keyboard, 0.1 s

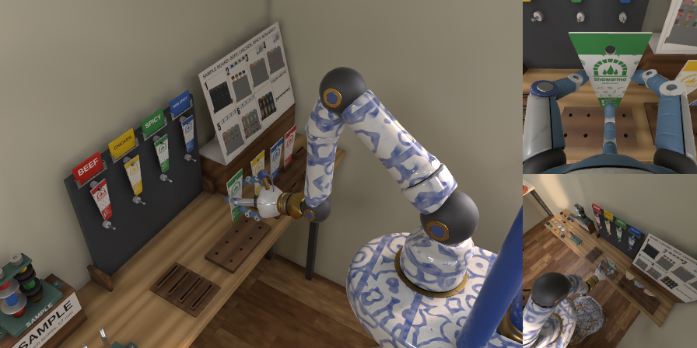R -64 935 981, -79 34 51, 61 46 64, 67, tips 0 -42 147, 37 22 147, -35 20 147. Base. Camera 1088, 0 65 76, 100 0 0

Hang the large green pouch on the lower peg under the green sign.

> a14 f3 s6 x2
